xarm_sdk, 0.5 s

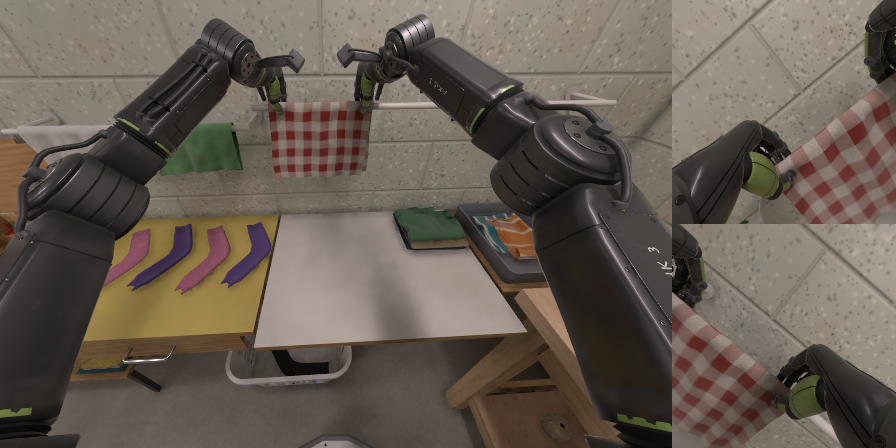R 768 -67 457, 44 10 -89, 87 19 46, 16, tips 16 31 126, 21 63 127, 4 61 127, -13 58 123, -27 53 109. L 757 143 457, 49 -4 -87, -87 7 -49, 16, tips 15 -31 124, 21 -63 125, 4 -62 125, -12 -59 123, -27 -58 110. Base. Head 0 40. Camera 112 0 599, 76 0 -65, 0 -100 0
right.set_servo_cartesian([768.3, -67.5, 457.2, 152.9, -0.3, 102.4])
right.set_gripper_position(141)
right.move_thumb(15.5, 31.0, 125.8)
right.move_index(21.2, 63.2, 126.8)
right.move_middle(3.9, 60.7, 127.4)
right.move_ring(-12.9, 58.5, 122.5)
right.move_little(-27.1, 53.3, 109.0)
left.set_servo_cartesian([756.8, 143.3, 456.7, -150.7, 0.1, -94.3])
left.set_gripper_position(141)
left.move_thumb(15.4, -31.4, 123.8)
left.move_index(21.0, -63.1, 125.3)
left.move_middle(3.8, -61.6, 125.0)
left.move_ring(-12.5, -59.3, 122.7)
left.move_little(-27.4, -58.3, 109.6)
base.move(0.0, 0.0, 0.0)
head.move(-0.1, 39.9)

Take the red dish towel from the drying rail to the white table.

right.set_servo_cartesian([764.2, -67.9, 461.9, 153.2, -0.2, 102.3])
right.set_gripper_position(2)
right.move_thumb(16.2, 45.4, 122.0)
right.move_index(20.6, 52.4, 123.6)
right.move_middle(3.9, 52.8, 124.4)
right.move_ring(-12.4, 54.7, 121.1)
right.move_little(-27.2, 52.8, 109.0)
left.set_servo_cartesian([752.3, 143.6, 463.7, -150.7, 0.0, -94.3])
left.set_gripper_position(39)
left.move_thumb(15.4, -38.5, 121.8)
left.move_index(20.6, -57.8, 124.0)
left.move_middle(3.9, -59.0, 124.1)
left.move_ring(-12.8, -56.6, 122.0)
left.move_little(-27.3, -58.9, 109.6)
base.move(-0.2, 0.0, 0.0)
head.move(0.0, 40.0)
